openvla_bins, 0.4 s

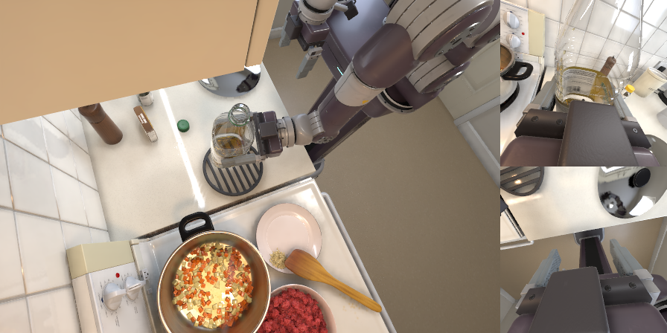R 111 -280 635, -16 33 93, -38 -89 25, 94. L -58 -53 551, -98 17 -4, -17 -97 17, 80. Camera 706, 16 -33 -93

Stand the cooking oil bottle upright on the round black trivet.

128 128 128 128 128 128 255 139 127 156 100 140 153 192
